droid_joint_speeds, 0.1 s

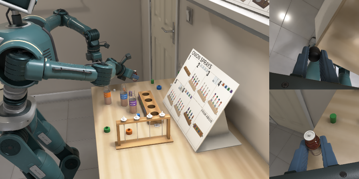R joints 74 -7 -101 72 -157 46 -105, 541 211 905, 66 48 -58, 58 -82 -2, 23. L joints 96 72 -107 130 -96 80 -105, 335 274 933, 0 0 -100, 27 -96 0, 21. Torso joints 415. Base. Camera 301 -1313 1575, 14 89 -44, 98 -17 -4

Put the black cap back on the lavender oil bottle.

[-0.13, -0.04, -0.07, -0.13, -0.21, -0.07, 0.09, 1.00, 0.00, 0.00, 0.00, 0.00, 0.00, 0.00, 0.00, 1.00, 0.000, 0.000, 0.000, 0.00]
